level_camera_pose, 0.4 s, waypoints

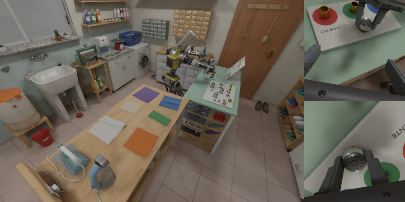R 912 905 1877, 0 100 0, 90 0 43, 37. L 872 845 2015, 34 63 -70, -90 0 -44, 110. Base. Camera 1797, 0 63 78, 100 -1 0
R728726719500600500590500543037 L718711754534563430410500456110 B500500500

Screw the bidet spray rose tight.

R728726719501600500594499465034
